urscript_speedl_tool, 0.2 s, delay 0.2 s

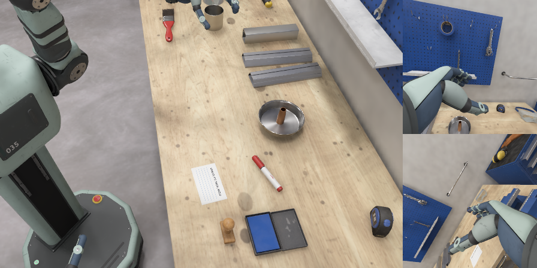R -156 587 196, 53 -15 83, 82 35 -46, 81, tips 13 -10 103, 18 89 104, 3 90 105, -11 90 102. L 44 476 709, 55 45 -71, -84 30 -46, 66, tips 13 0 105, 18 -78 106, 3 -79 105, -10 -79 102. Camera 928, 0 79 61, 100 0 0

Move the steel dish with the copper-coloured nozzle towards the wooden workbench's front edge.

speedl(in_tool([0.000, 0.000, 0.002, 0.00, 0.00, 0.00]), a=5) # right
rq_move(0) # right
set_thumb([0.000, 0.000, 0.000]) # right
set_index([0.000, 0.000, 0.000]) # right
set_middle([0.000, 0.000, 0.000]) # right
set_ring([0.000, 0.000, 0.000]) # right
speedl(in_tool([-0.166, -0.122, 0.084, 0.19, -0.07, -0.73]), a=5) # left
rq_move(150) # left
set_thumb([0.000, -0.030, 0.000]) # left
set_index([0.000, 0.037, 0.000]) # left
set_middle([0.000, 0.035, 0.000]) # left
set_ring([0.000, 0.035, 0.000]) # left
